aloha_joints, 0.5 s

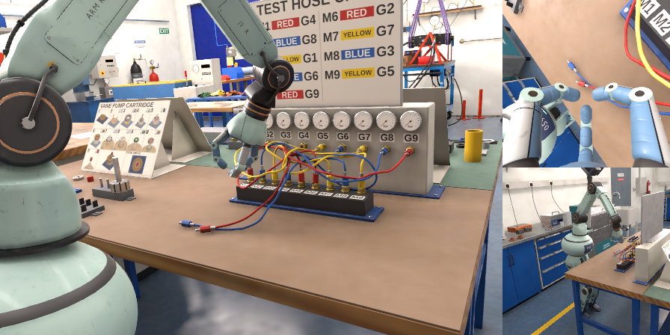R joints 16 30 105 30 60 37, 416 -23 932, -16 46 -87, 24 -84 -48, 21, tips 0 -19 132, 16 9 133, -17 9 132. Torso joints 280. Base. Camera -315 -592 1179, 80 55 -25, 55 -83 -9
[0.283, 0.524, 1.825, 0.515, 1.044, 0.652, 0.15, 0.000, -0.019, 0.132, 0.016, 0.009, 0.133, -0.017, 0.009, 0.132, 0.280, 0.000, 0.000, 0.000]

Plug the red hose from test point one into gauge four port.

[0.239, 0.581, 1.950, 0.435, 0.842, 0.418, 0.15, 0.000, -0.018, 0.132, 0.017, 0.009, 0.133, -0.017, 0.010, 0.133, 0.280, 0.000, 0.000, 0.000]
